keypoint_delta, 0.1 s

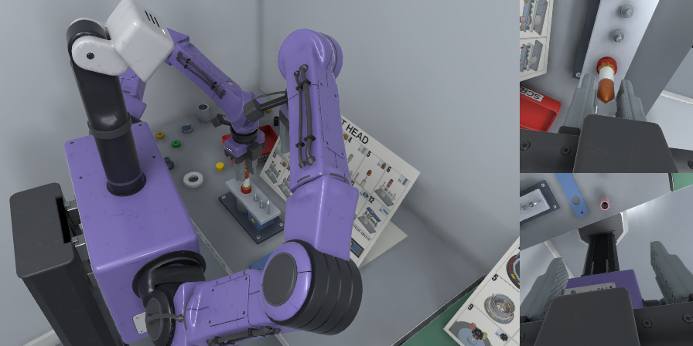R 74 570 610, 0 100 0, 41 0 -91, 94. L -37 870 899, 0 100 0, -74 0 -68, 28. Base. Camera 1014, 0 70 72, 100 0 0

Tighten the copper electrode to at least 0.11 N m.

L500499500525500486475500515 B500500500
